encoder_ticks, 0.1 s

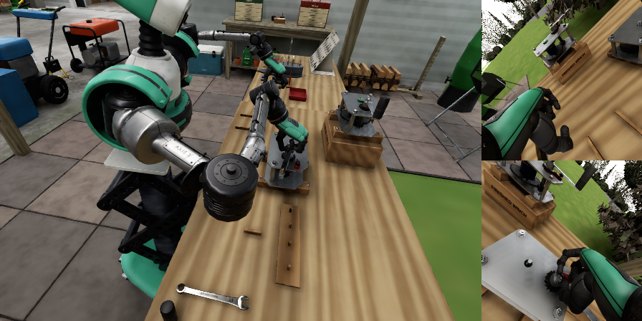R joints 86 42 -78 125 49 -94 82, 459 -71 991, 0 0 -100, 100 -8 0, 0, tips 9 37 106, 27 58 109, 6 44 71, -10 42 64, -22 40 57. L joints 77 97 -65 118 94 -57 1, 445 375 1023, 0 0 -100, -94 34 0, 21, tips 17 -22 107, 17 -72 108, 6 -44 74, -10 -40 66, -22 -39 59. Torso joints 259. Base. Camera 283 -702 1447, 2 78 -62, 100 1 5
3022,2525,1160,3465,2605,974,2980,0,9,37,106,27,58,109,6,44,71,-10,42,64,-22,40,57,2926,3155,1304,3385,3119,1402,2059,21,17,-22,107,17,-72,108,6,-44,74,-10,-40,66,-22,-39,59,259,0,0,2048

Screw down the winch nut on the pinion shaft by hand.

3021,2525,1160,3466,2605,974,2981,0,14,39,104,22,54,106,6,44,71,-10,42,63,-21,40,57,2926,3156,1304,3386,3119,1403,2058,21,17,-22,107,16,-72,108,6,-44,74,-10,-40,66,-21,-39,59,259,0,0,2048
